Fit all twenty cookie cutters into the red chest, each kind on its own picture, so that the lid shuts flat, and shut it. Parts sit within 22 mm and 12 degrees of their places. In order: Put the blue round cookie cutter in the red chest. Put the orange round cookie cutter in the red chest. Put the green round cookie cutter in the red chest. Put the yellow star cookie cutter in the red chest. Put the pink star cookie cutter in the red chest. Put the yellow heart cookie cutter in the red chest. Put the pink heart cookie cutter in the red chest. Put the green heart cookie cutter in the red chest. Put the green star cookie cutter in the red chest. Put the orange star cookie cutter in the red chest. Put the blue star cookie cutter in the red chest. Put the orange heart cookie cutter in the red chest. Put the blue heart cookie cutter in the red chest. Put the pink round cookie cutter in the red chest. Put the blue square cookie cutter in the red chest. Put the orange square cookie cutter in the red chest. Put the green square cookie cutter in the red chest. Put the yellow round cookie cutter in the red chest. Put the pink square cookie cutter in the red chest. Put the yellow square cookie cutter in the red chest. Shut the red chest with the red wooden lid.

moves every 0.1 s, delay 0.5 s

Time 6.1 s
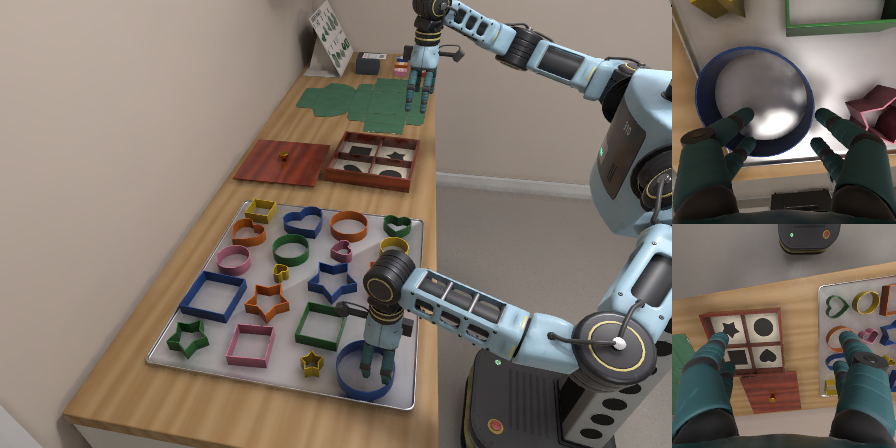C539 R557603518499600500468499405112t519434631i519566631m481566631r481434631e623580539 L523673372499600499533502594062t519540631i519461631m481460631r481539631e591617335

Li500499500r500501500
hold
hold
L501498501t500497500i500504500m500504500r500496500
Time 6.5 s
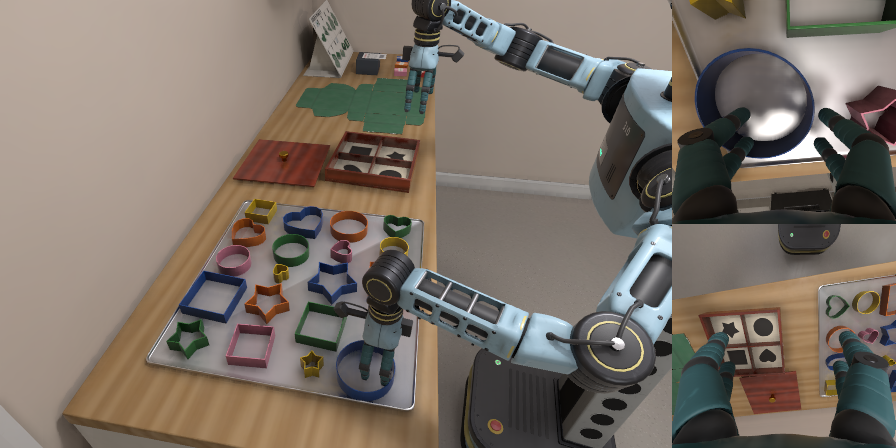C539 R557603518499600500469499405112t519434631i519566631m481566631r481434631e623580539 L522673372499600499533502594071t519544631i519457631m481456631r481543631e591617335

L501497501t500493500i500510500m500510500r500490500
L501494501t500497500i500504500m500504500r500496500
L501490500t500501500i500498500m500498500r500502500
L500486500i500496500m500496500r500504500
L500484500t500495500i500505500m500505500r500495500
L500485500t500495500i500505500m500505500r500495500
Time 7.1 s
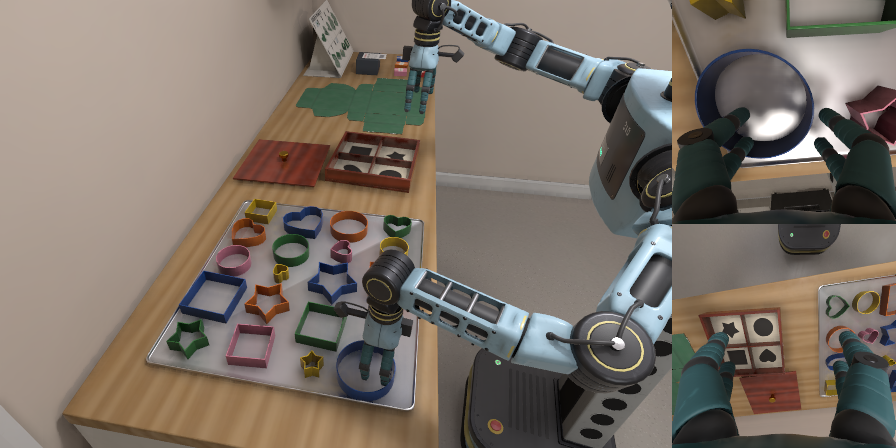C539 R557603518499600500469499405112t519434631i519566631m481566631r481434631e623580539 L522673372499600499533502594069t519543631i519458631m481458631r481542631e591617335

L500487499t500495500m500505500
L497491497i500503500m500503500r500497500
L495495496t500494500i500509499m500508499r500491499
L491497494t500497500i500504500m500504500r500496500
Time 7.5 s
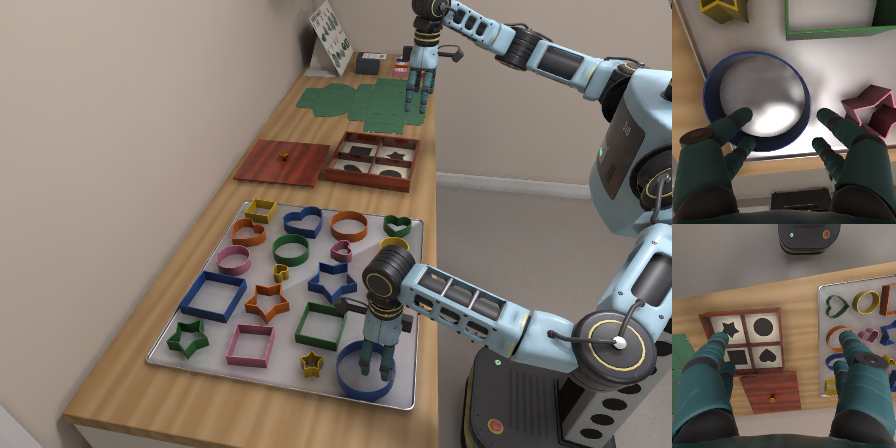C539 R557603518499600500468499405112t519434631i519566631m481566631r481434631e623580539 L522669372499600499533502594066t519542631i519459631m481459631r481541631e590616335

L489499492t500493499i500510498m500510498r500490498
L488499492t500501500i500497500m500497500r500503500
L489499492
L493498495
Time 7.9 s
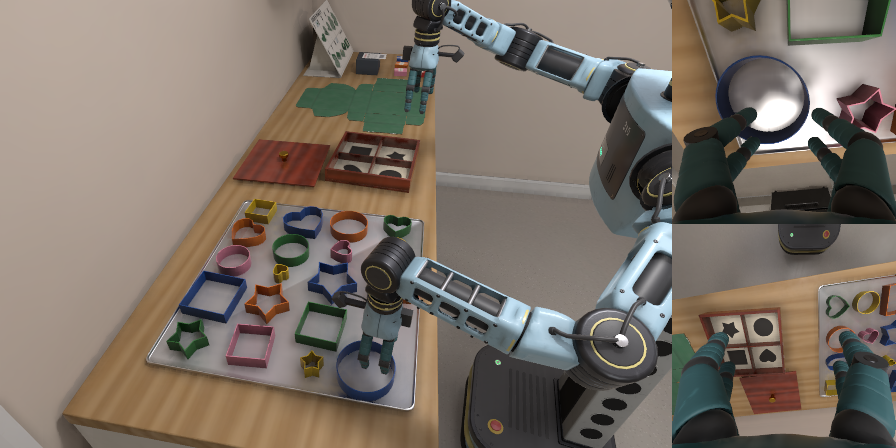C539 R557603518499600500468499405112t519434631i519566631m481566631r481434631e623580539 L521665371499600499533502594055t519536631i519465631m481465631r481535631e590615335

L496498497
hold
hold
hold
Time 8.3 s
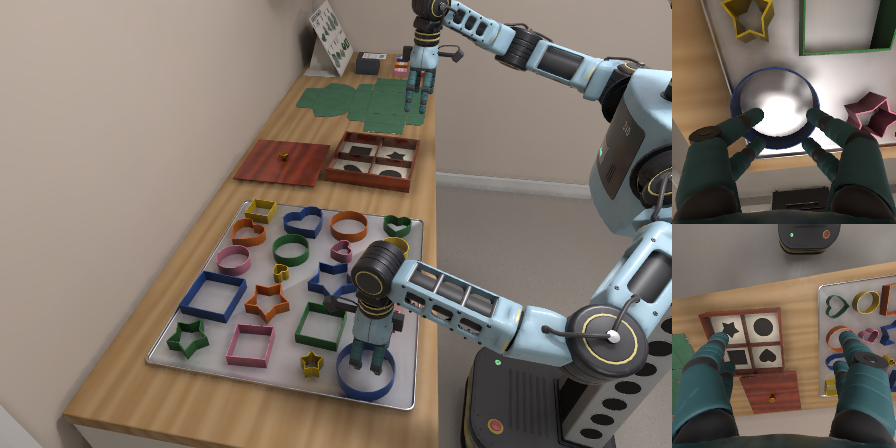C539 R557603518499600500469499405112t519434631i519566631m481566631r481434631e623580539 L517665369499600499533501594045t519532631i519470630m481470630r481530630e588615337

L501502501
L502504501
L502508500
L502511500
L502513500
L501514500
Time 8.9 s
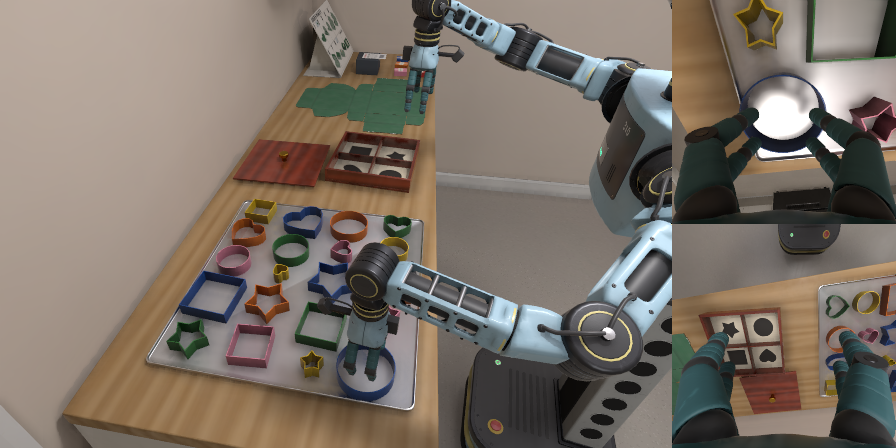C539 R557603518499600500468499405112t519434631i519566631m481566631r481434631e623580539 L515665367499600499533502594051t519534631i519466631m481466631r481534631e587615338

L501511500
L501508500t500506500i500494500m500494500r500506500
L502504500t500510500i500490500m500491500r500510500
hold
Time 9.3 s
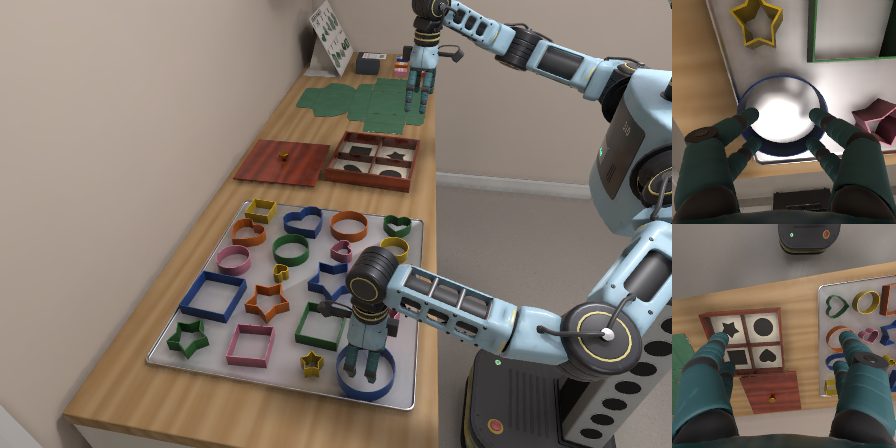C539 R557603518499600500468499405112t519434631i519566631m481566631r481434631e623580539 L515668367499600499533502594051t519534631i519466631m481466631r481534631e587615338

Lm500495500
Lt500505500i500494500m500494500r500506500
Lt500506500i500493500m500493500r500507500
Li500492500m500492500r500508500
